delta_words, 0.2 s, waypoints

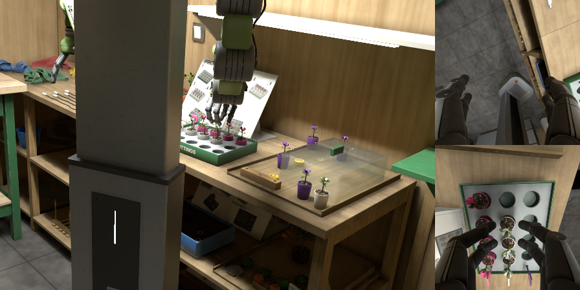R 50 507 1717, 0 100 1, -64 1 -77, 37, tips 18 -26 146, 18 27 146, -18 26 146, -18 -26 146. L -480 397 1731, 0 100 0, 94 0 35, 126, tips 18 74 147, 18 -74 147, -18 -74 147, -18 74 147. Base. Camera 1473, 3 33 94, 100 -8 0

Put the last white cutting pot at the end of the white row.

R right 25 up 4 near 23 tipnear 1 open 1t500500500i500500500m500500500r500500500 L right 0 tipaway 0 B500500500
